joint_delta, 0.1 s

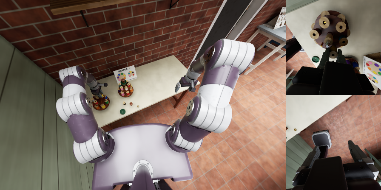R joints 25 13 30 101 0 36 -25, 386 -339 1132, 0 0 -100, 0 -100 0, 94. L joints 18 55 25 66 1 34 64, 510 330 961, 0 -2 -100, 99 -13 0, 25. Torso joints 885. Base. Camera 11 -6 1745, 50 -5 -86, -10 -100 0

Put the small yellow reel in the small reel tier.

L499507501496500495500490 B500500500
